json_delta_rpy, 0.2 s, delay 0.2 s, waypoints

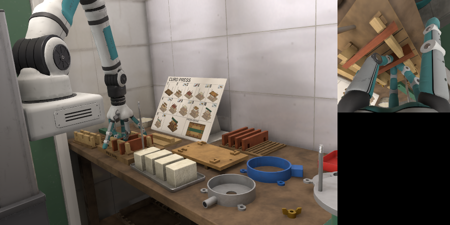R 418 224 68, 5 7 -100, 9 99 7, 11, tips 0 -16 147, 99 -32 140, 7 10 146, -7 10 147, -89 -29 145. Base. Camera -243 -822 423, 65 73 -21, 73 -68 -9

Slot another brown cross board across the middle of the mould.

{"arm": {"position": {"x": 4.5, "y": -1.1, "z": 28.1}, "rotation": {"roll": -0.2, "pitch": 0.3, "yaw": 0.0}, "grip": 0.11, "thumb": {"thumb_x": 0.0, "thumb_y": -1.9, "thumb_z": -1.1}, "index": {"index_x": 1.1, "index_y": -0.6, "index_z": -0.6}, "middle": {"middle_x": 2.5, "middle_y": 2.6, "middle_z": -0.8}, "ring": {"ring_x": -2.1, "ring_y": 2.3, "ring_z": -0.9}, "little": {"little_x": -1.9, "little_y": -0.5, "little_z": -0.9}}, "base": {"forward": -0.3, "left": -0.2, "turn_left": 0.0}}
